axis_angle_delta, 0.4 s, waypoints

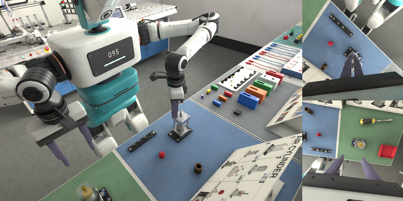R 305 -288 233, 0 0 -100, -8 -100 0, 71. L 358 116 136, 0 0 -100, -72 70 0, 9. Base. Camera 696 -318 684, -57 51 -65, 71 70 -7

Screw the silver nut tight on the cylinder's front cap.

right position: 0.0 0.0 0.0
left position: -0.1 0.1 0.0; rotation: 0.01 0.00 -1.00 52.1; gripper: 0.0
base: 0.0 0.0 0.0
